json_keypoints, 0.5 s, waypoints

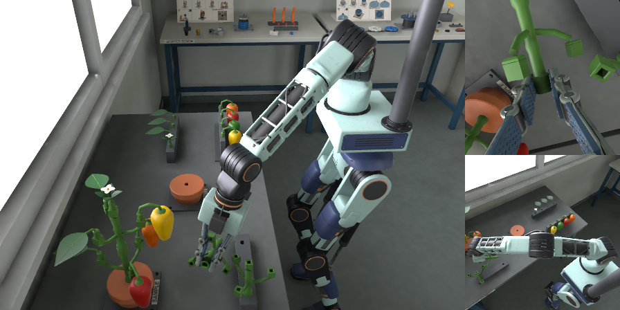R 497 495 92, 28 8 -96, -89 39 -23, 21. Base. Camera 473 1094 821, -5 -82 -58, -100 6 0
{"arm": {"points": [463.9, 484.7, 206.5, 515.7, 487.0, 96.3, 479.2, 502.8, 87.1]}, "base": [0.0, 0.0, 0.000]}

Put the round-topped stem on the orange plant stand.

{"arm": {"points": [468.2, 418.7, 209.7, 500.1, 442.9, 95.5, 469.9, 438.2, 90.3]}, "base": [0.0, 0.2, 0.000]}
